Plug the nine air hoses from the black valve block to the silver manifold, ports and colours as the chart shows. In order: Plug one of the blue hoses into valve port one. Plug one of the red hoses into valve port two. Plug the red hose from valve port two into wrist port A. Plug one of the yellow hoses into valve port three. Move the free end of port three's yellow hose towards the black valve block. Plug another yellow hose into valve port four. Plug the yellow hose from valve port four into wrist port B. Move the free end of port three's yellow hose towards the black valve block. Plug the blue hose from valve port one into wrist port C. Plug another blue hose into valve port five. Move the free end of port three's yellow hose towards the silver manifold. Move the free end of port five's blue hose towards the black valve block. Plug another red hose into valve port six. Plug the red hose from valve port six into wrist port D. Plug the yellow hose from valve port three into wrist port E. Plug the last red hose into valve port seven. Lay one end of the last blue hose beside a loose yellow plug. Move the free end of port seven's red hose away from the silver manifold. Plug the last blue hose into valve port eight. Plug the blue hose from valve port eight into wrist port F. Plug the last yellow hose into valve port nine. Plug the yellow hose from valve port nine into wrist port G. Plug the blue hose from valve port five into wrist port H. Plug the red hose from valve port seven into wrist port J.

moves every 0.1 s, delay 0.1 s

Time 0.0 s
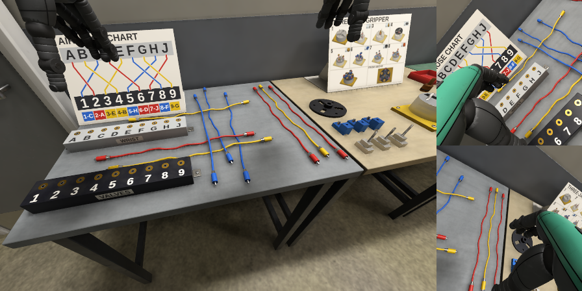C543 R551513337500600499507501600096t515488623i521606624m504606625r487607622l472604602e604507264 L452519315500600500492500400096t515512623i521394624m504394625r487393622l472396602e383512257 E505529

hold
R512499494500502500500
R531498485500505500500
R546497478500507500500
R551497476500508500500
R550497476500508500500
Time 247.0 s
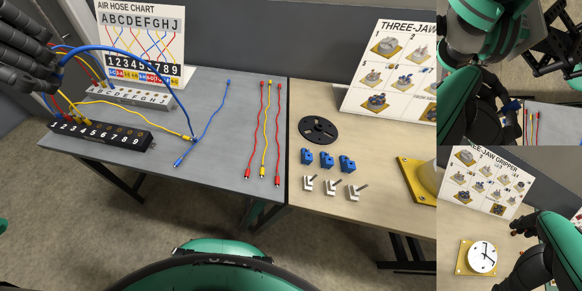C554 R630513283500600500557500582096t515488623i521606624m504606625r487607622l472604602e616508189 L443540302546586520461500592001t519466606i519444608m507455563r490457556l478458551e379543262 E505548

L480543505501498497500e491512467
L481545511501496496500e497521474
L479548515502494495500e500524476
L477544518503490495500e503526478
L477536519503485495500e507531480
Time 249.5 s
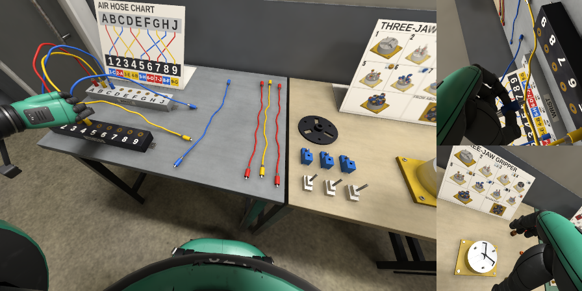C555 R630513283500600500557500582096t515488623i521606624m504606625r487607622l472604602e616508189 L398585344477548584404500473002t518466606i519444608m507455563r490457556l478458551e401588223 E505548

L486530523504489501500
L491530518503494501500
L496520510
L499508504
hold
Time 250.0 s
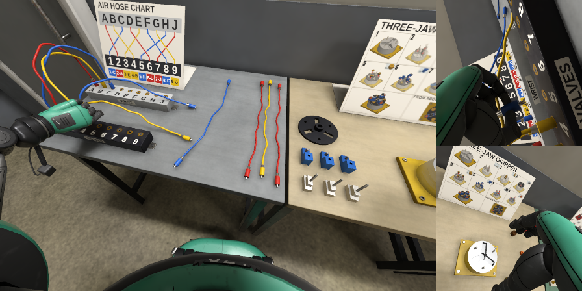C555 R630513283500600500557500582096t515488623i521606624m504606625r487607622l472604602e616508189 L394595350470545584406500466002t518466606i519444608m507455563r490457556l478458551e405591225 E505548

L501500500t502484491i504520485m500499499
Lt502488494i504516489m500499498r500499499l500500499
Lt501493497i503513492
Lm500500499r500500499
Li503512492m500500501
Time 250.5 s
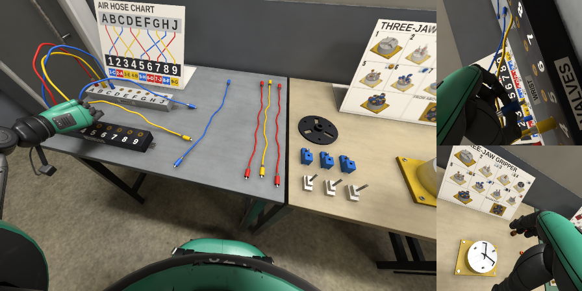C555 R630513283500600500557500582096t515488623i521606624m504606625r487607622l472604602e616508189 L394595350470545584406500466003t518467607i518444608m507454561r490456555l478458550e405591225 E505548

hold
hold
L500505499505499503500
L501509499510499506500
L502513499514500507500t501490494i503513491r500500501l500500501
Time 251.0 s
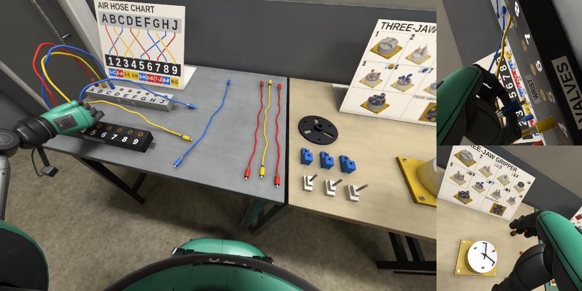C555 R630513283500600500557500582096t515488623i521606624m504606625r487607622l472604602e616508189 L394597350467539586406499465003t518467607i518444608m507454562r490456555l478458550e408592223 E505548

L502511499514500507500t501491495i503512492
L501508499509500504500
hold
hold
hold
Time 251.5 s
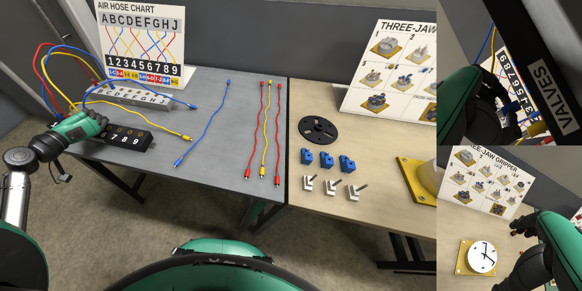C555 R630513283500600500557500582096t515488623i521606624m504606625r487607622l472604602e616508189 L395599350466525590406497465003t518467607i518444608m507454562r490456556l478458551e414595221 E505548

hold
hold
hold
hold
hold
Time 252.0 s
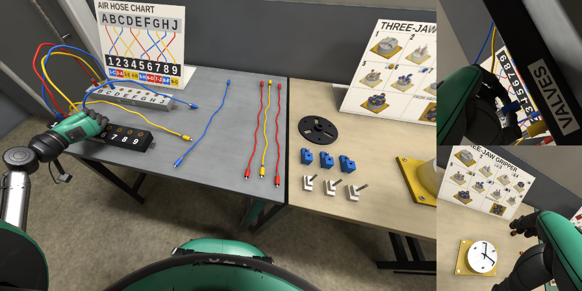C555 R630513283500600500557500582096t515488623i521606624m504606625r487607622l472604602e616508189 L395599350466525590406497465003t518467607i519444608m507454562r490456556l478458551e414595221 E505548

hold
L500504501499500501500
L500507501498500501500
L500508501
L500506500
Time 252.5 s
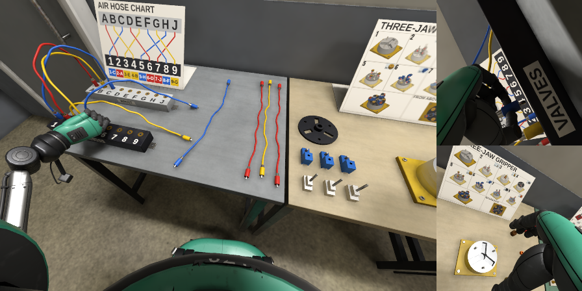C555 R630513283500600500557500582096t515488623i521606624m504606625r487607622l472604602e616508189 L395601350466527590406496465003t518467607i519444608m507454562r490456556l478458551e414595221 E505548

L500506500
L500505500
L500505500t501490494i503513491m500501501l501500500
Lt501488493i503515490
Lt502486492i504517488
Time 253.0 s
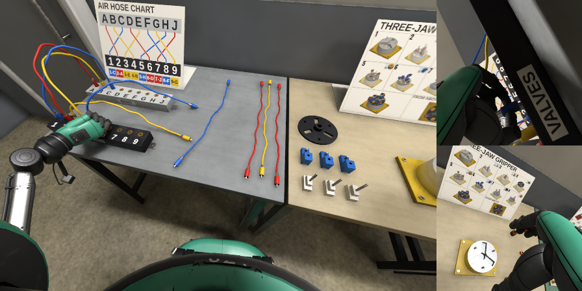C554 R630513283500600500557500582096t515488623i521606624m504606625r487607622l472604602e615508189 L395603350465526590406496465002t517467607i519444608m507455563r490456556l478458551e414595222 E505548

Lt502484490i504519486
Lt503482489i505521484
Lt503480488i505522483
L499504500
L499507500
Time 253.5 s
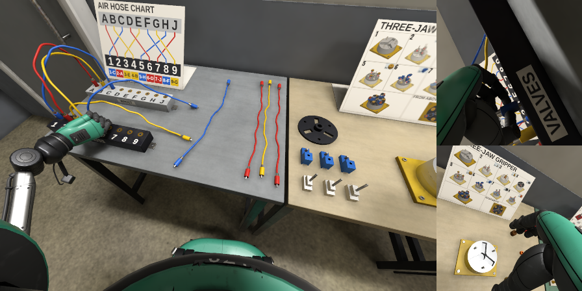C555 R630513283500600500557500582096t515488623i521606624m504606625r487607622l472604602e616508189 L395603350465526590406496465002t517466606i519444608m507455563r490456556l478458551e414595222 E505548

L498509500
L497511500
L497512501
L496512501
L496512501t504480487i505522484
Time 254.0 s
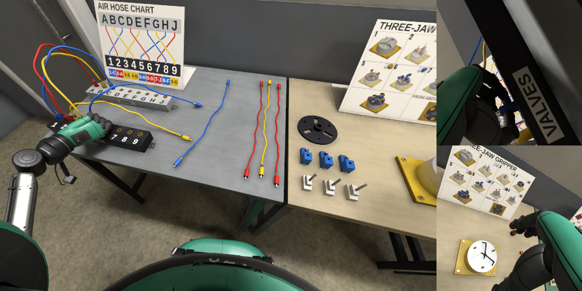C554 R630513283499600501557500582096t515488623i521606624m504606625r487607622l472604602e615508190 L394604351466526590406496465001t515466606i518443608m507455563r490456556l478458551e414596222 E505548

L495512500
L495512500
L494512499
hold
hold
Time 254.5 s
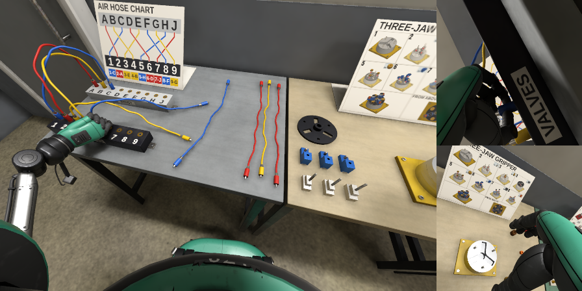C554 R630513283499600501557500582096t515488623i521606624m504606625r487607622l472604602e615508190 L394604351466526590406496465001t514465605i518442608m507455563r490456556l478458551e414596222 E505548

hold
hold
hold
hold
hold
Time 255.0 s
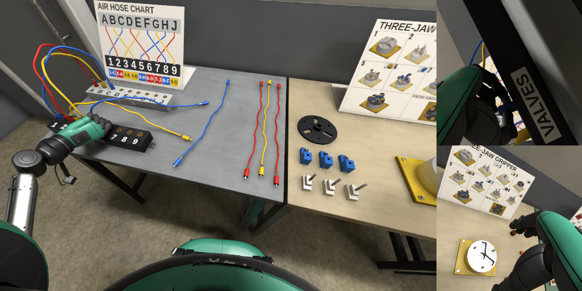C554 R630513283499600501557500582096t515488623i521606624m504606625r487607622l472604602e615508190 L394604351466526590406496465001t514464605i518442608m507455563r490456556l478458551e414596222 E505548

L494511500
L493511501
L495511502
L497509503499500500500
L499508502
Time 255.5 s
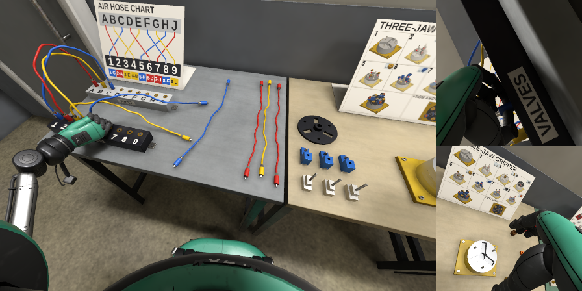C554 R630513283499600501557500582096t515488623i521606624m504606625r487607622l472604602e615508190 L394605351466527590406497465001t515465605i518442608m507455563r490456556l478458551e414596223 E505548

L500508501
L500508500
L500508499
L499508497
L498508497
